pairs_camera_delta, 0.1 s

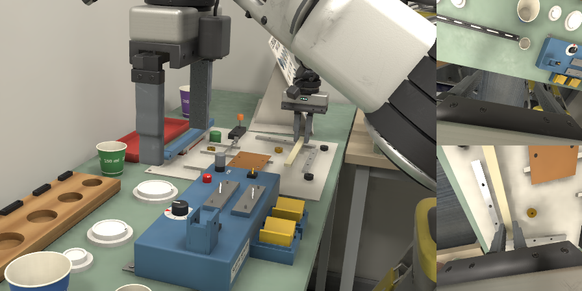R 214 -21 1308, -4 95 32, -95 -13 28, 15. L -40 -13 499, -4 95 32, 31 -29 90, 110. Base. Camera 1261, 4 -95 -32

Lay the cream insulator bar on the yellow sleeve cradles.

R: position x=+0 y=-41 z=-17 rotation rx=+0.0 ry=-0.1 rz=+0.0 grip=-14 | L: position x=+0 y=-1 z=+0 | base forward=+0 left=+0 turn_left=+0.0
